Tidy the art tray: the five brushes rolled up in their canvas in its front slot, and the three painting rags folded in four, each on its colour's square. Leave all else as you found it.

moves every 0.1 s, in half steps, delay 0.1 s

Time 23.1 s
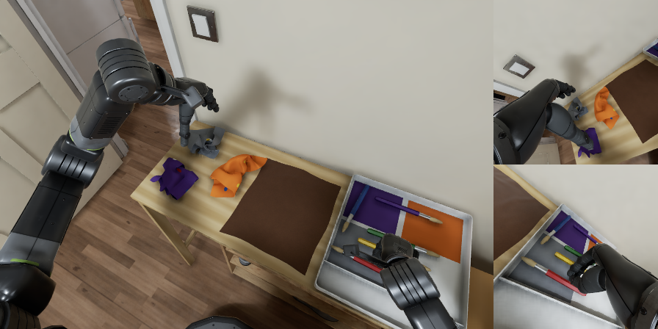C554 R575675299500600500551500586000t515542624i524550625m507550625r490540563l479539557e583628201 L470605355499600500453500412096t515512623i521394624m504394625r487393622l472396602e401611334

R497506499t501500499i500505500m500504500r500500501l500500501
R497514499t500488501i502513501m500514501r500500502
R497520499t500482501i501515501m500515501r500501503
R497524497i500514500m500514501r500500502l500500502
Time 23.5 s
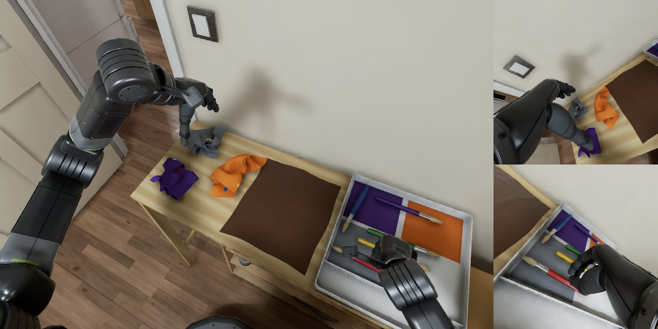C554 R575677299500600500551500586006t515537624i524557626m507558625r490540564l479539557e583629201 L470605355499600500453500412096t515512623i521394624m504394625r487393622l472396602e401611334

R497526497r500500502
R499524498l500500502
R500522500
R498520501i500501500
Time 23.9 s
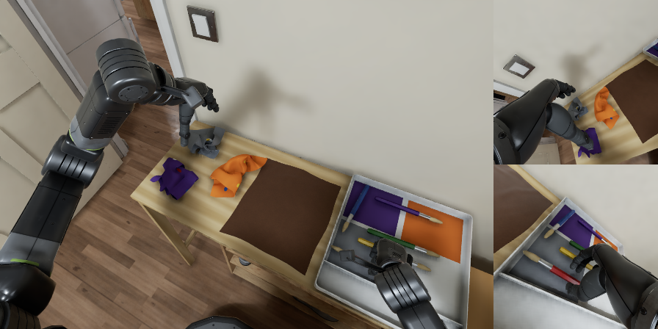C554 R576683299500600500551500586028t515525624i524568625m506569626r490540566l479539559e582631201 L470605354499600500453500412096t515512623i521394624m504394625r487393622l472396602e401611334

R498514501
R498506501
hold
hold
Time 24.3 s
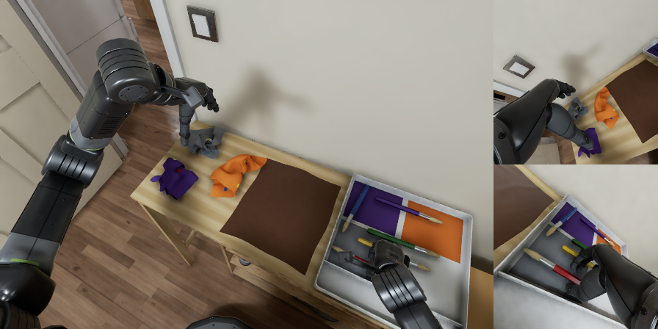C554 R575686299500600500551500586029t515524624i524569625m506569626r490540566l479539560e581632201 L470605355499600500453500412096t515512623i521394624m504394625r487393622l472396602e401611334

R499498498t500502500i500498500m500498500
Rt500505500i500495500m500494500
Rt500505500
Rt500505500i500495500m500494500
Rt500505500i500495500m500494500
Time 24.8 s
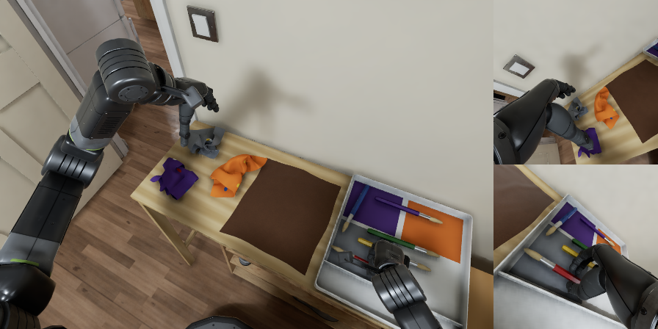C554 R575686299500600500551500586020t515528624i524564625m506563626r490540566l479539560e581632201 L469605354499600500453500412096t515512623i521394624m504394625r487393622l472396602e401611334

Ri500495500m500494500
Rt500505500i500495500m500494500
Rt500501500i500495500m500499499
Ri500494500
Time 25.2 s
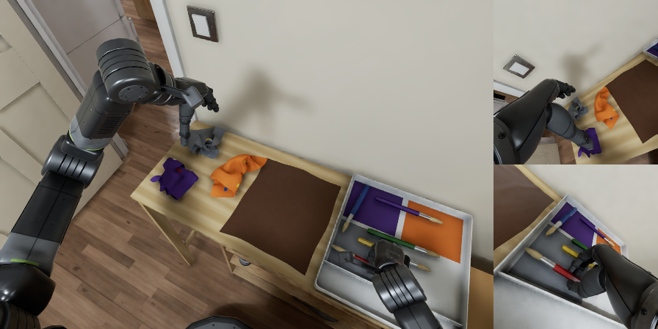C554 R576686299500600500551500586012t515531625i524559626m507558626r490540566l479539560e581632201 L470605355499600500453500412096t515512623i521394624m504394625r487393622l472396602e401611334

Rt500505499i499498500m500497499
Rt501511497i499497498m499494498r500500499l500500499
Rt501516495i498496497m499492497r500500497l501500497
Rt501516495i499494497
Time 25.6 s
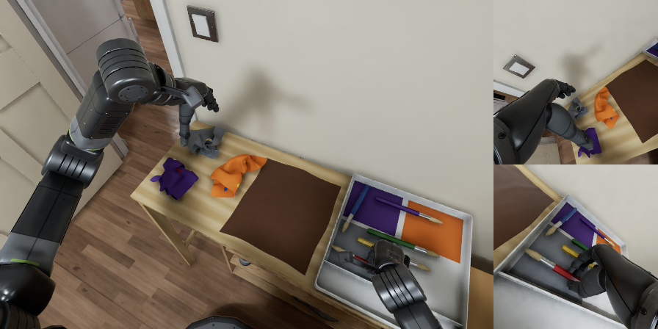C554 R575686299500600500551500586010t515532625i524558626m506557625r490540566l478539559e581632201 L469605354499600500453500412096t515512623i521394624m504394625r487393622l472396602e401611334

Rt501513496i499495498r500500497l501501497
Rt501508498i500497499m500495498r500500497l501500497
Rr500500497l500501498
hold
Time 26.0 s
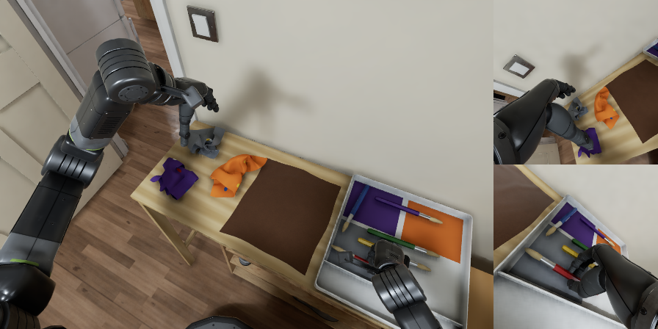C554 R575686299500600500551500586010t515532625i524557625m506557625r490540562l479539555e581632201 L469605355499600500453500412096t515512623i521394624m504394625r487393622l472396602e401611334

Rr499501499
R497494499
R497490499
R499482498
R499478498r500501500
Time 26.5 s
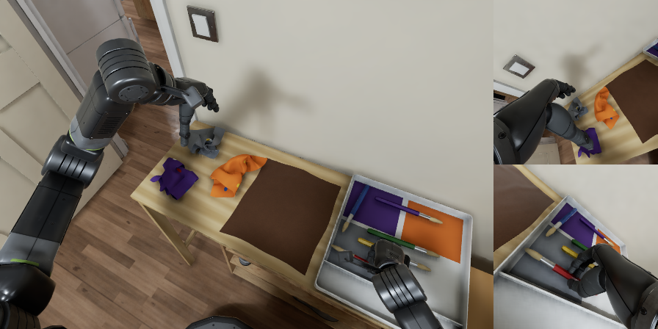C554 R575685299500600500551500586007t515534624i524556625m506556625r490541560l479540554e581632201 L470605355499600500453500412096t515512623i521394624m504394625r487393622l472396602e401611334

R500476500
R498476501t500503499i499499500
R497474499t500503499i499499500m500499500r500501499l500500499
R499502498t499498502i500500501m500499502r500499506l500499505
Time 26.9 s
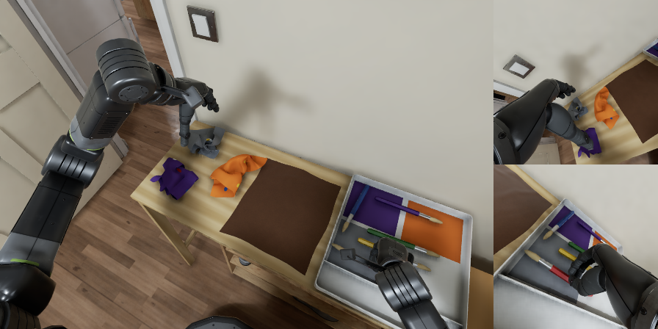C554 R576681299500600500551500586000t516541622i523554624m506552623r490541560l479540555e582630201 L470605354499600500453500412096t515512623i521394624m504394625r487393622l472396602e401611334

Rt499498502i501499501m500498502
Rt499499502i501498501
Rt500503500i500496500
Rt500501500i500499500
